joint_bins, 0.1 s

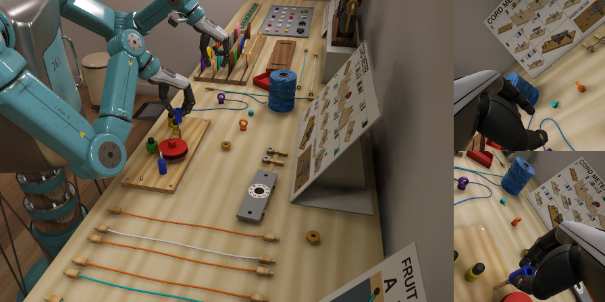R joints 35 3 -57 119 -6 -111 55, 400 4 122, 0 0 -100, 100 0 0, 12, tips 15 33 124, 21 59 124, 4 61 125. L joints 46 30 -30 109 36 -89 22, 536 180 175, 0 0 -100, -95 30 0, 17, tips 15 -25 124, 15 -69 126, 7 -44 74. Torso joints 326. Base. Camera 376 -909 643, 14 79 -59, 98 -18 -1

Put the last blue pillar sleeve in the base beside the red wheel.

128 128 128 128 128 129 128 0 129 128 128 128 128 128 128 128 128 128 128 128 128 128 128 128 43 128 128 128 128 128 128 128 128 128 128 128 128 128
